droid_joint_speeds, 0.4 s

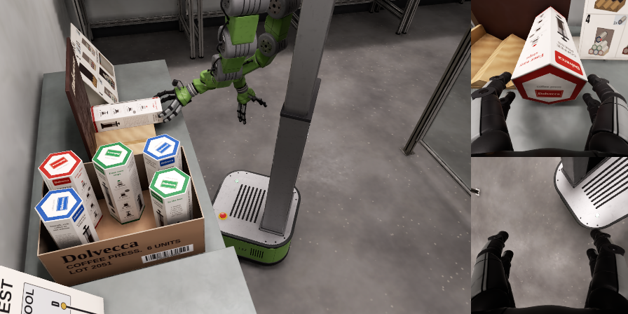R joints 26 -20 15 51 5 -77 -49, 125 -293 630, -39 -10 -92, 52 79 -31, 126, tips 18 -74 147, 18 74 147, -18 74 147, -18 -74 147. L joints -54 15 5 36 87 87 5, 479 30 799, 73 50 -46, 56 -83 0, 121, tips 18 69 147, 18 -68 147, -18 -68 146, -18 68 147. Torso joints 842. Base. Camera -170 1178 1821, 17 -68 -72, -96 -29 5

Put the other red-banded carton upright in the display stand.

[-0.01, 0.00, 0.00, 0.00, 0.00, 0.00, 0.01, 0.00, 0.000, 0.000, 0.000, 0.000, 0.000, 0.000, 0.000, 0.000, 0.000, 0.000, 0.000, 0.000, -0.28, -0.21, 0.17, 0.21, 0.01, 0.41, -0.09, 0.04, 0.000, 0.000, 0.000, 0.000, 0.000, 0.000, 0.000, 0.000, 0.000, 0.000, 0.000, 0.000, 0.000, 0.000, 0.000, 0.000]
